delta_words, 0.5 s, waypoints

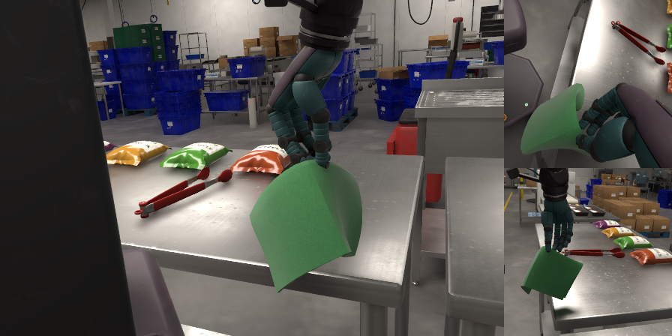R 66 137 501, 24 94 -24, -69 34 64, 4, tips 15 36 124, 21 56 126, 4 54 125, -13 49 122, -27 51 109. Camera 297, -2 27 96, 100 7 0

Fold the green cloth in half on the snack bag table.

R left 61 down 55 away 3 tipnear 2 tipright 3 close 3t500503500i500500499m500499500r500500500l500500500
